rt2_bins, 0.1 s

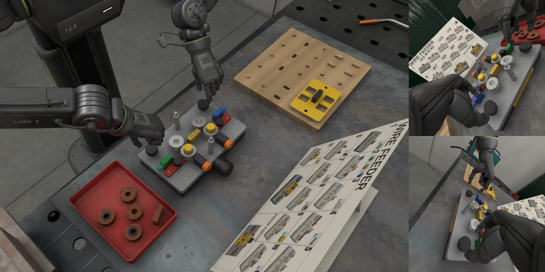R 488 -111 111, -1 -2 -100, 37 93 -2, 24, tips 12 14 104, 12 65 105, 5 37 62, -8 34 55, -18 33 50. L 473 85 112, 0 0 -100, -96 28 0, 24, tips 13 -14 104, 13 -65 105, 6 -37 63, -9 -34 55, -18 -33 50. Base. Camera 905 -339 778, -41 40 -82, 70 71 0

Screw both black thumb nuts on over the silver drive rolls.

0 128 128 122 129 128 128 177 128 128 128 128 128 128 128 128 128 128 128 128 128 128 128 128 128 122 128 128 128 180 128 128 128 128 128 128 128 128 128 128 128 128 128 128 128 128 128 128
